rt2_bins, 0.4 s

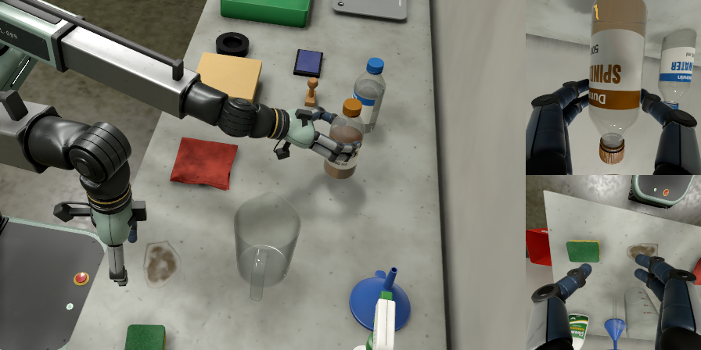R 567 -348 183, 0 1 -100, -25 97 1, 61, tips 0 -40 146, 12 38 147, -12 39 147. L 905 49 138, 87 34 -34, -37 93 0, 61, tips 0 41 145, 12 -38 147, -12 -36 147. Camera 824 -842 991, -6 66 -75, 99 16 6

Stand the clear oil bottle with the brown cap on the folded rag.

0 128 128 128 128 128 128 131 128 128 128 128 128 128 128 128 128 128 128 129 128 128 128 162 128 128 128 128 128 128 128 128 128
